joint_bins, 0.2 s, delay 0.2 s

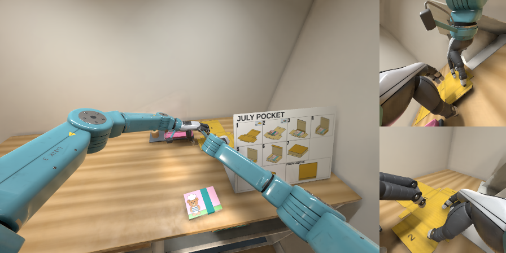R joints 62 1 -66 69 2 -82 123, 645 -12 16, 43 32 -84, 60 -80 0, 44, tips 18 7 125, 16 88 126, 6 44 73. L joints 92 22 -119 51 13 35 76, 654 67 46, 20 -43 -88, -37 80 -47, 75, tips 15 -2 124, 21 -91 125, 4 -92 125. Torso joints 289. Base. Head 12 38. Camera 159 18 507, 77 16 -62, 21 -98 0

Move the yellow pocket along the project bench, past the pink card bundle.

128 128 128 128 128 128 128 127 128 128 128 128 128 128 128 128 128 126 131 129 130 128 128 125 105 128 123 128 128 134 128 128 135 128 128 128 128 128 128 128
